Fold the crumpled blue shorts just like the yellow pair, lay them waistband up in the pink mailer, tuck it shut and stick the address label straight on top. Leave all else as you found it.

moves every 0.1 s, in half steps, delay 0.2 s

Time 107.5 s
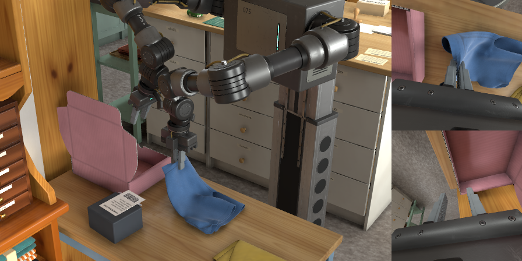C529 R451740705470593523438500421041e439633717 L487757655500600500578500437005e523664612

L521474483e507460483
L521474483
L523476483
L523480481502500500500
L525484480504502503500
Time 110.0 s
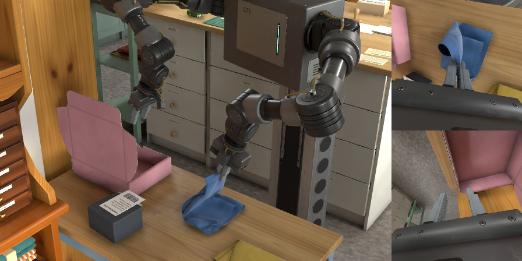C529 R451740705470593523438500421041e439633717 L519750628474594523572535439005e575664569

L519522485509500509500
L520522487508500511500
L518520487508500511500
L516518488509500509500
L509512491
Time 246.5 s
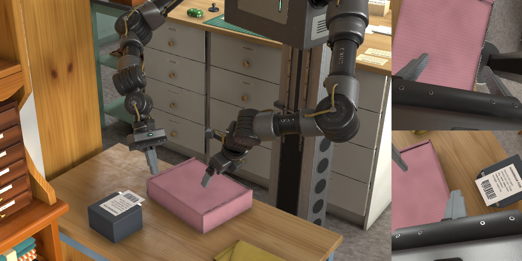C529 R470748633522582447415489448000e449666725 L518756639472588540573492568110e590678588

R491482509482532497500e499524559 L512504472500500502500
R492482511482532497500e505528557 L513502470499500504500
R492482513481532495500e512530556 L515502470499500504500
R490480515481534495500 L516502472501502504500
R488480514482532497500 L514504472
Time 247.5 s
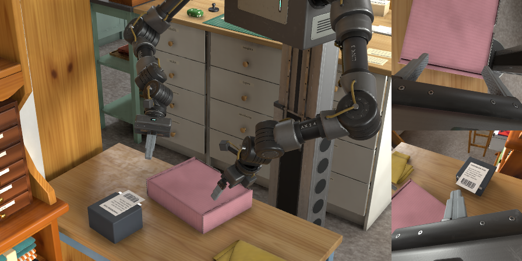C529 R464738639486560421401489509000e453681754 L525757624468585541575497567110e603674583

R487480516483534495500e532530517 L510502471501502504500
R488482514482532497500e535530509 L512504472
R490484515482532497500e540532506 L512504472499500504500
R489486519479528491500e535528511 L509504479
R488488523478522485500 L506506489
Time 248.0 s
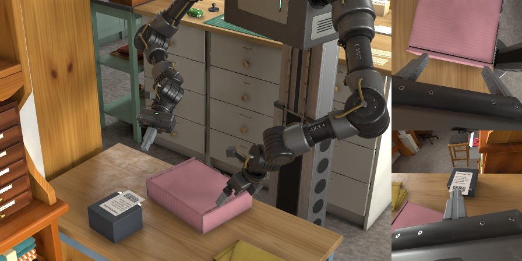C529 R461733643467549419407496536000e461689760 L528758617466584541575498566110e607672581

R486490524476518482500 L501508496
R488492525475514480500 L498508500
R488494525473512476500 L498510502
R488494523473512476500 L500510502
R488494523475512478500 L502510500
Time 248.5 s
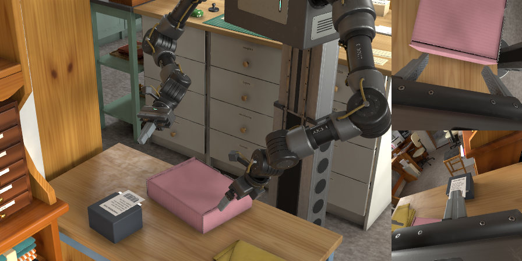C529 R457730650457537418418521553000e467694766 L529760614464584541575499566110e608672581

R488494523473512476500e510502526 L500512500
R488492525473512476500e509502524 L498512500
R488494526475512476500e513504524 L498510500
R488494526475512478500e514506524 L500510500
R486494526475512478500e515504522 L500510500
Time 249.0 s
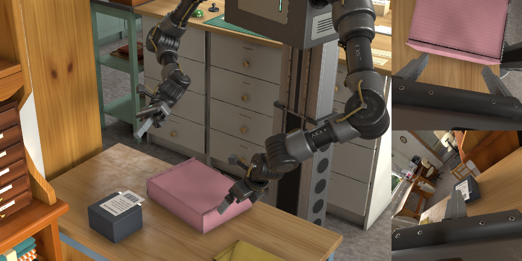C529 R454728656455528415432551553000e470694774 L529763614464584541575499566110e607673582

R488496525475512476500e515504520 L500508500
R488496525473514476500e517506519 L500508500
R486494526473514478500 L500510502
R488494526475512478500 L500510502
R488494526475512476500 L500508502
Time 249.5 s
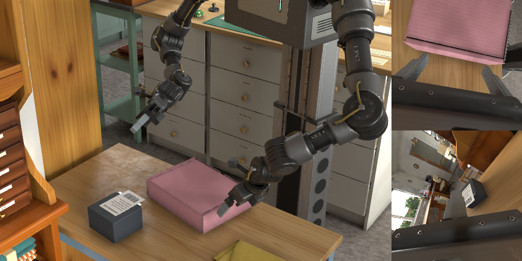C529 R451727663450519415452575545000e474696780 L529766614464584541575500566110e607674583

R488496526473512476500 L500508502
R488494526473512476500 L500510502
R488494525475512476500 L500510502
R488494525475514476500 L500510500
R488494526475514478500 L500510500
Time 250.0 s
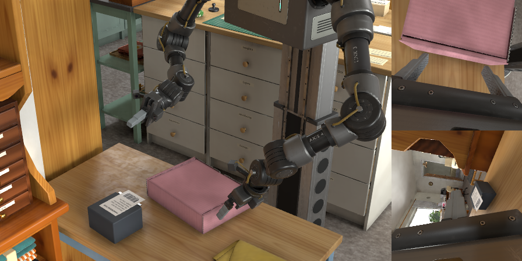C529 R447725670444511418475592529000e479697785 L529768614464584541575499566110e606676584

R488496526475512478500e515504508 L500510500
R486496526475512478500e511502508 L500512500
R489498521479510481500 L500510500
R492498515486508486500 L498506502
R497498508493504493500 L498502500
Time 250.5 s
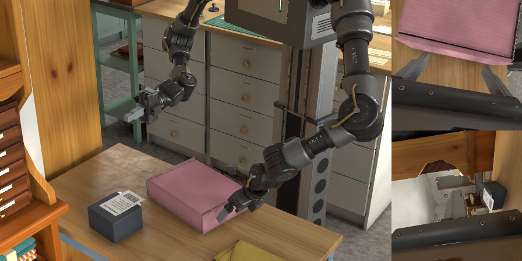C529 R444724676438506422497599511000e483698788 L528771614464584541575499566110e605677585

hold
hold
L497500504
L495500507
L493500509
L493498509
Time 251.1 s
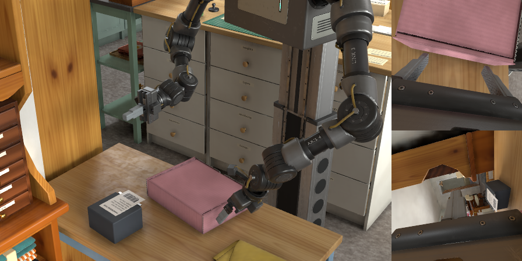C529 R443724678435505424503600504000e485699788 L528771615464584541575500566110e604677586

L491498509
L488498512500498500500
L483500520500496500500
L478500525500494500500
R500500502 L473500528500494500500
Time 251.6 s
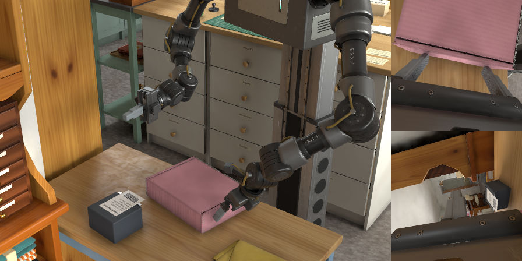C529 R443724678435505424503600504000e485699788 L526771617464584541575500566110e603678586

L473502528500494500500
L473502528500494500500
L476500527500494500500e485508508
L476500525502494500500e483506507
L474500524500494500500
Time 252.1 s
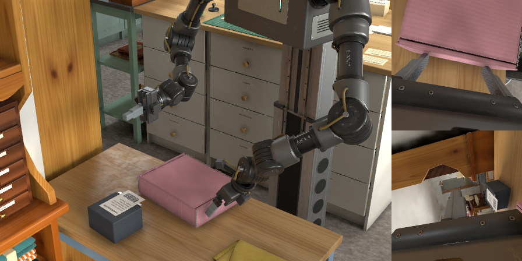C529 R443724678435505424503600504000e485699789 L520772623463584539572499570110e599682590

L474498524500494500500
L474498526500494500500
L474500526500494502500
L474502526500494500500
L476502527500494500500
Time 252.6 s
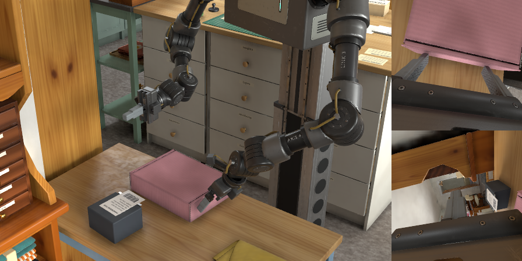C529 R443724678435505424503600504000e485699789 L512771631460584537567499574110e594684592

L476500525500494500500
L476500527500494500500
R500500500 L472500526
L472498524500496500500
L470498522
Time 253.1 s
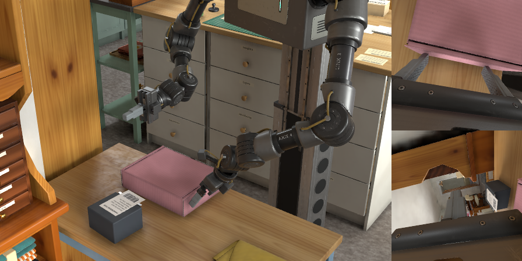C529 R443724678435505424503600504000e485699789 L506772637458584535564499577110e590687597

L470498522
L471498520
L471500520
L471500520
L469500520
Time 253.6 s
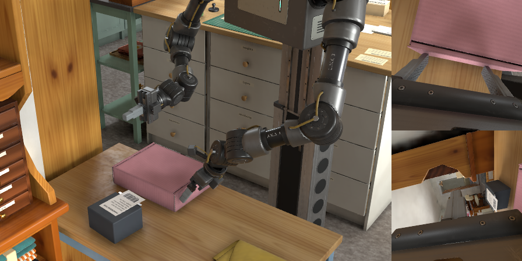C529 R443724678435505424503600504000e485699789 L498771643458584534562499579110e583689601

L466498521
L469500520
L470502522
L470502522
L470500522
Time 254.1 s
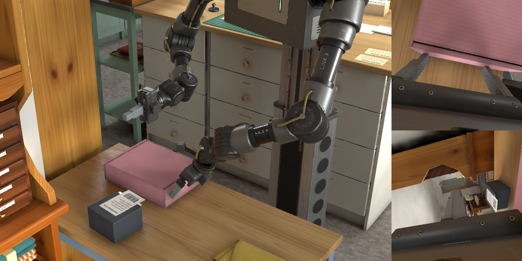C529 R443724678435505424503600504000e485699789 L490771648458584534562499579110e575690606

L471498520
L469498520
L469498520
L469498520
L471500520
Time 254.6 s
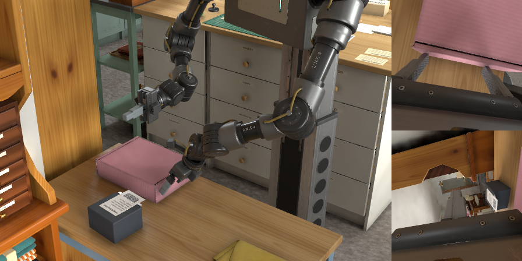C529 R443724678435505424503600504000e485699789 L482771654458584534562499578110e567690611

L471500520
L473500520
L470500522
L468500522
L471500520
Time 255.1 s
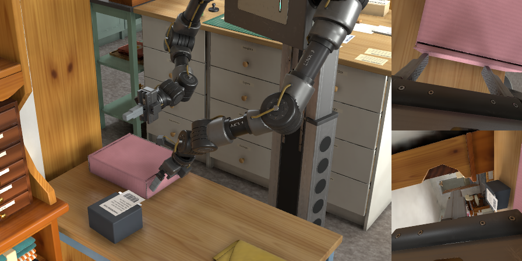C529 R443724678435505424503600504000e485699789 L474771659458584534562499578110e559689617

L477500517
L484500512
hold
L498500502
hold
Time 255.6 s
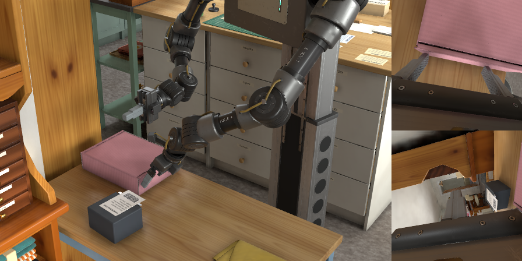C529 R443724678435505424503600504000e485699789 L467772663458584534562499578110e552688624

hold
R501500492500500500530 L511492492e511498479
R503498482 L523482479
R506496471502502498500 L536472465
R512494463 L545464458
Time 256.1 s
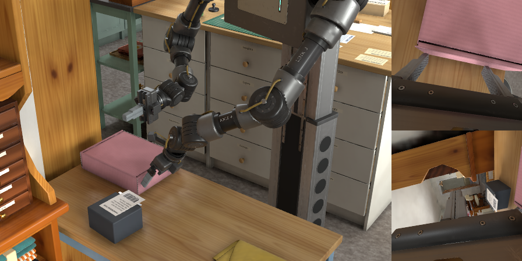C529 R443724677435505424503600504007e485699788 L468770663458584534562499579110e552688623

R514494460 L547460457
R514496460500502498500 L544456462502500502500
R514496462 L541450468
R514496460500502500500 L541446470502500502500
R516498458 L541442470504500503500
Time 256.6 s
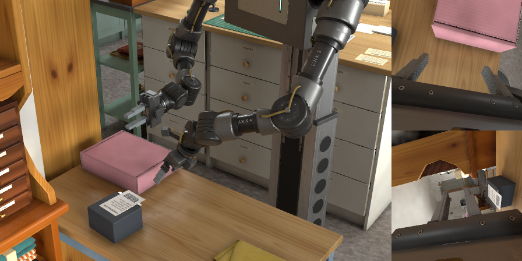C529 R446723667434507425505600505030e487703780 L480760652457583534561500579110e565687608

R519498456502502500500e511510457 L543444470
R518498458 L541444468504502503500
R516496458 L541446470504502503500e541472454
R518498460500500498500 L539444470504500503500
R518494460500502498500 L539444471502500502500
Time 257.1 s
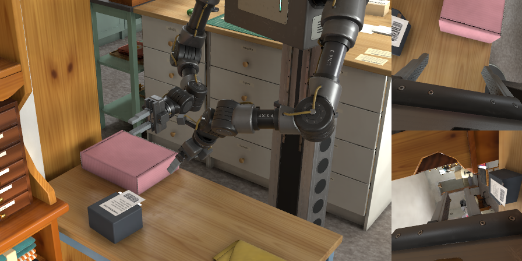C529 R451722656433507426505600506030e491706769 L491745644455582536562500579110e578683596

R518496460 L539442471504500503500
R520496459 L539444470504502503500
R520498459 L537442467
R518498458e513502455 L539442470502500502500
R516498460500502500500e511500455 L539444470503500505500
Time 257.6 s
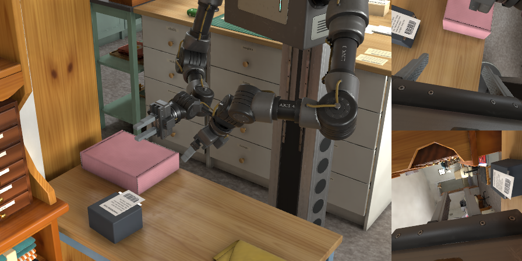C529 R455721646432508427505600506030e496708758 L500731637453580537562499579110e589675585

R516496460 L539446471
R518498458 L539444471504500503500
R518498458502500498500 L539444471
R515498466 L532454477502500502500
R510498477500502500500 L522468485502502502500
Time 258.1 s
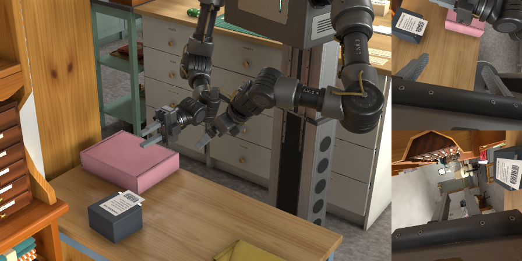C529 R461721634432508427505600506030e500708747 L512715628450577539561500579110e601665577

R503498490 L511484494
R503498496
hold
L498500500
hold
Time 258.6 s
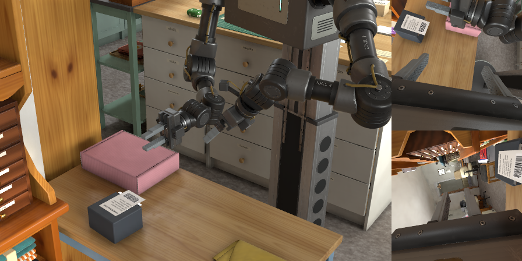C529 R463720630431508428506600506030e503708741 L516709626450577540562500578110e607660574

R500508502e494506501 L500506500e500502498
R500518500e496518501 L500520500e500514498
R498532500e498532502 L500532500e500530498
R500544500e500542500 L500542500e500542500
R500554500e502546500 L500552500e502550502
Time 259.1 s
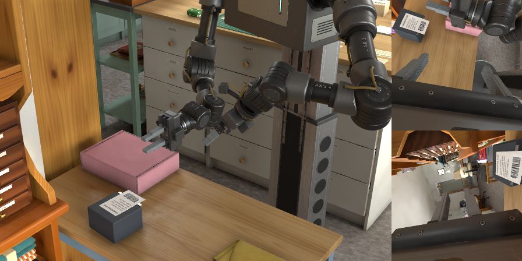C529 R463723630431508428506600506030e503709741 L516712625450577540562500578110e607661574

R500554500e504546501 L500556500e501552504
R500546500e502544502 L500548500e502546502
R500542500e500542502 L500542500e500542500
R500542502e498542502 L500542500e500542500
R500542500e500542502 L500542500e500542500
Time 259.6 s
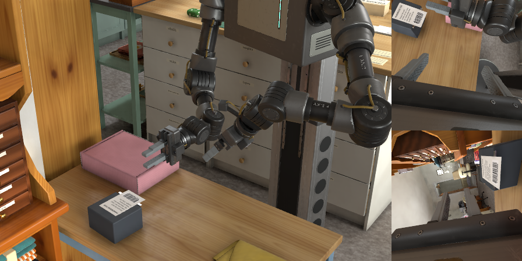C529 R463736630431508428506600506030e503721741 L516725625450577540562500578110e608674574

R500540500e500542502 L500540500e500542500
R500544500e500544502 L500542500e500544500
R500544500e500544502 L500542500e500544500
R500544500e500544502 L500544502e500544500
R500542500e500544502 L500544502e500542500
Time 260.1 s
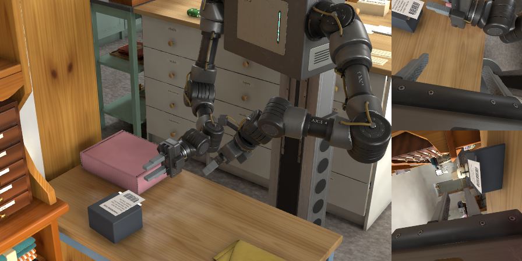C529 R462748630431508428506600506030e503732741 L516736625450577540562500578110e608685574

R500538500e498544502 L500540500e498542500
R500530500e495544503 L500530500e497538495
R500518500e496530501 L500518500e498524498
hold
hold
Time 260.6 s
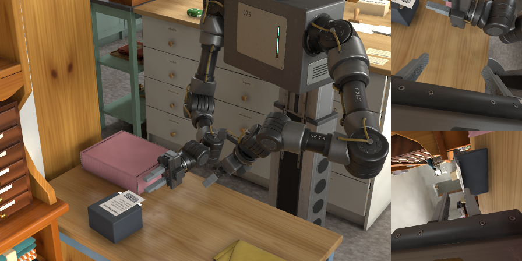C529 R463758630431508428506600506030e503744741 L516746626450577540562500578110e607696574

hold
hold
hold
R498502498
R495504495
R489506490498498500500
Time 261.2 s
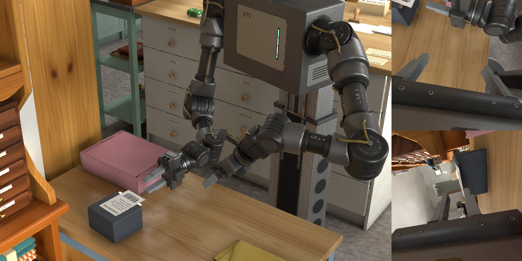C529 R462758630431508428506600506030e503745741 L516747625450577540562500578110e607697574

R484508485
R482508483498498502500
R484506483
R486504484
R486502484
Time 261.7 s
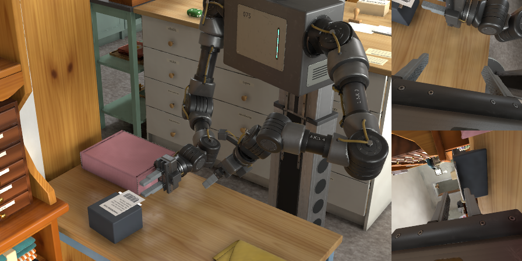C529 R459759627432507427505600505030e502744738 L516747625450577540562500578110e607697574

R484502483498500502500
R482502483
R486502486
R489502490
R495500495
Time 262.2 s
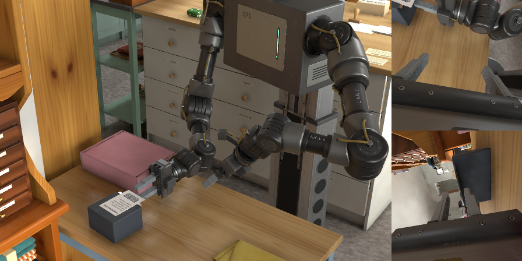C529 R455760622432505427504600504030e501743733 L516747625450577540562500578110e607697574

hold
R500500500
hold
R500500500500500500470
hold
hold
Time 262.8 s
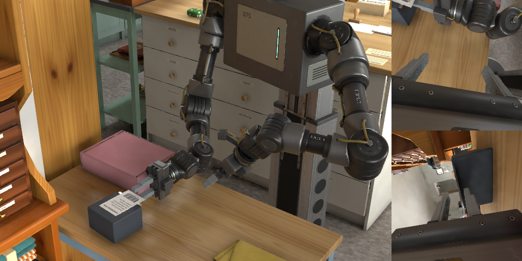C529 R454760621432506427504600504030e500742732 L516747625450577540562500578110e607697574

hold
hold
hold
hold
hold
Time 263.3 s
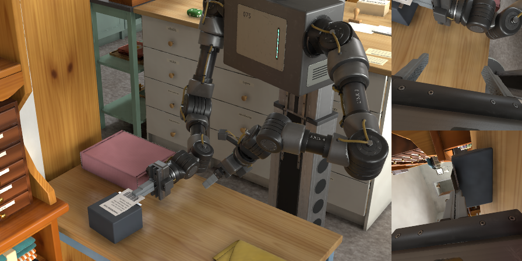C529 R454760621432506427504600504000e500742732 L516747625450577540562500578110e607697574

hold
R500496500
R500492500
R500490500
R502488502
R502488502
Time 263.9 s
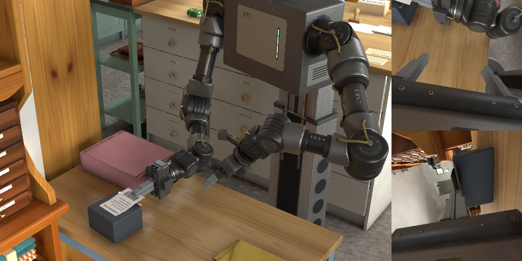C529 R454760621432506427504600504000e500742732 L516747625450577540562500578110e607697574

R502490502
R502488502
R502488502
R502488502e492498501
R502488502
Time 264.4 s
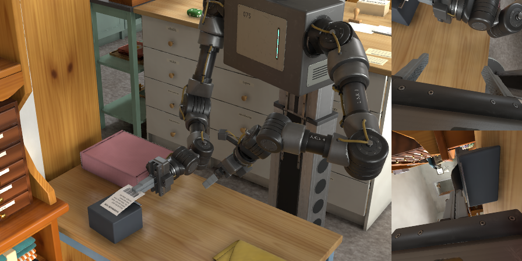C529 R454757621432506427504600504000e499743733 L516747625450577540562500578110e607697574

R504488503
R503490505
R503492505
R501490504
R502488502
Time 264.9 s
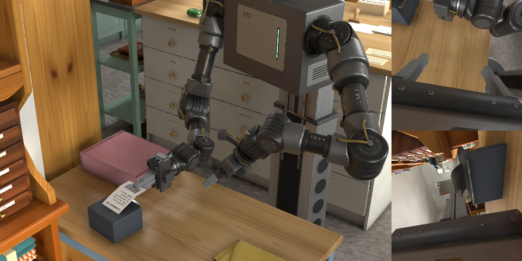C529 R455754622432506427504600504000e498742734 L516747625450577540562500578110e607697574

R501488504
R501488504
R502488502
R502490502
R504492503
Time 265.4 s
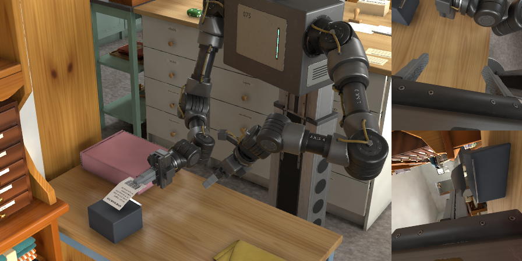C529 R456751623432506427504600504000e498743735 L516747625450577540562500578110e607697574

hold
hold
hold
R504494515
R508488529
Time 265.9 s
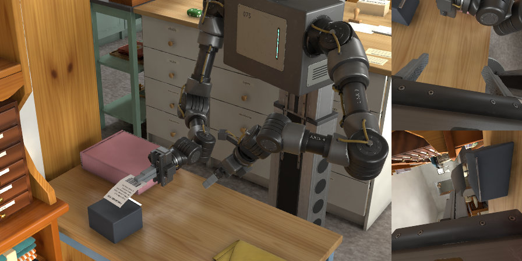C529 R456749623432506427504600504000e498743736 L516747625450577540562500578110e607697574

R513482547502498498500
R518476555503498496500e490508553
R517472561502498498500
R515476561502498498500
R508484564502498498500
